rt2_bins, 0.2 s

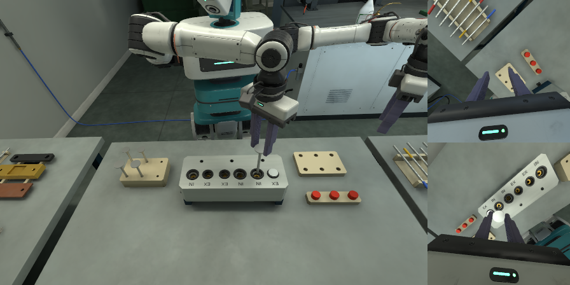R 477 45 248, 0 0 -100, -82 -57 0, 35. L 417 445 228, 0 0 -100, 78 -63 0, 55. Base. Camera 858 -93 664, -71 1 -71, 9 99 -7

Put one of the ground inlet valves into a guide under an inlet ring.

0 127 128 114 128 128 128 206 128 128 128 128 128 128 145 128 128 128
